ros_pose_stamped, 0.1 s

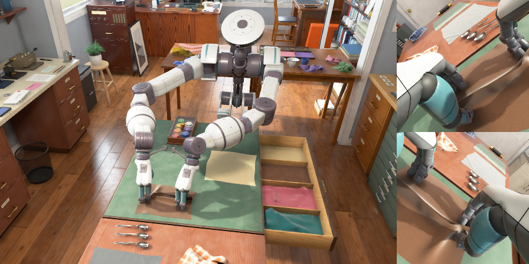R 985 -369 819, 0 -1 -100, 99 12 0, 22, tips 23 43 150, 29 81 153, 6 90 153. L 993 -199 820, 1 0 -100, -100 10 -1, 47, tips 22 -29 152, 30 -95 155, 6 -98 154. Base. Camera 1984 12 1849, -83 -12 -55, -14 99 0
right_pose: {position: {x: 0.9845, y: -0.3692, z: 0.8189}, orientation: {x: 0.664, y: 0.748, z: -0.002, w: 0.004}}
right_gripper: {position: 0.0219}
right_thumb: {thumb_x: 0.0229, thumb_y: 0.0431, thumb_z: 0.1496}
right_index: {index_x: 0.0293, index_y: 0.0806, index_z: 0.1526}
right_middle: {middle_x: 0.0059, middle_y: 0.0903, middle_z: 0.1533}
left_pose: {position: {x: 0.9927, y: -0.1989, z: 0.8201}, orientation: {x: -0.672, y: 0.741, z: -0.005, w: 0.004}}
left_gripper: {position: 0.0471}
left_thumb: {thumb_x: 0.0223, thumb_y: -0.0286, thumb_z: 0.1524}
left_index: {index_x: 0.0298, index_y: -0.0946, index_z: 0.1548}
left_middle: {middle_x: 0.0060, middle_y: -0.0976, middle_z: 0.1542}
base: {forward: 0.0000, left: 0.0000, turn_left: 0.000}

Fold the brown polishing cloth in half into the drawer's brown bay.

right_pose: {position: {x: 0.9846, y: -0.3698, z: 0.8161}, orientation: {x: 0.664, y: 0.747, z: -0.004, w: 0.001}}
right_gripper: {position: 0.0287}
right_thumb: {thumb_x: 0.0224, thumb_y: 0.0354, thumb_z: 0.1522}
right_index: {index_x: 0.0295, index_y: 0.0824, index_z: 0.1538}
right_middle: {middle_x: 0.0060, middle_y: 0.0863, middle_z: 0.1533}
left_pose: {position: {x: 0.9929, y: -0.1990, z: 0.8144}, orientation: {x: -0.672, y: 0.741, z: -0.001, w: 0.004}}
left_gripper: {position: 0.0663}
left_thumb: {thumb_x: 0.0213, thumb_y: -0.0206, thumb_z: 0.1534}
left_index: {index_x: 0.0308, index_y: -0.1036, index_z: 0.1548}
left_middle: {middle_x: 0.0060, middle_y: -0.0936, middle_z: 0.1542}
base: {forward: -0.0002, left: 0.0001, turn_left: 0.000}
